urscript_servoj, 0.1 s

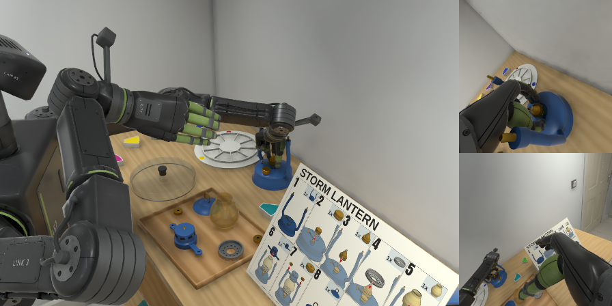R joints 118 34 -61 126 -104 93 -43, 378 -7 452, 34 73 -60, 91 -41 2, 96, tips 15 -12 123, 21 106 124, 4 106 125, -13 107 122, -28 104 102. L joints 86 29 -93 40 57 -98 110, 617 421 70, 0 0 -100, 16 -99 0, 43, tips 15 -18 124, 23 -75 125, 6 -76 125, -10 -40 67, -22 -39 60. Torso joints 358. Base. Camera 414 -817 870, 5 85 -53, 100 -7 -2
servoj([2.0670, 0.5939, -1.0662, 2.2049, -1.8158, 1.6250, -0.7490]) # right
rq_move(0) # right
set_thumb([0.015, -0.012, 0.123]) # right
set_index([0.021, 0.106, 0.124]) # right
set_middle([0.004, 0.106, 0.125]) # right
set_ring([-0.013, 0.107, 0.122]) # right
set_little([-0.028, 0.104, 0.102]) # right
servoj([1.5009, 0.5016, -1.6200, 0.7063, 0.9869, -1.7021, 1.9236]) # left
rq_move(142) # left
set_thumb([0.015, -0.018, 0.124]) # left
set_index([0.023, -0.075, 0.125]) # left
set_middle([0.006, -0.076, 0.125]) # left
set_ring([-0.010, -0.040, 0.067]) # left
set_little([-0.022, -0.039, 0.060]) # left
set_torso([0.358])
set_base([0.000, 0.000, 0.0000])

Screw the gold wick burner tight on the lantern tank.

servoj([1.4999, 0.4995, -1.6191, 0.7030, 0.9872, -1.7010, 1.9222]) # left
set_thumb([0.015, -0.019, 0.124]) # left
set_index([0.023, -0.074, 0.125]) # left
set_middle([0.006, -0.075, 0.125]) # left
set_ring([-0.010, -0.040, 0.066]) # left
set_little([-0.021, -0.039, 0.060]) # left
set_base([0.000, 0.000, 0.0005])
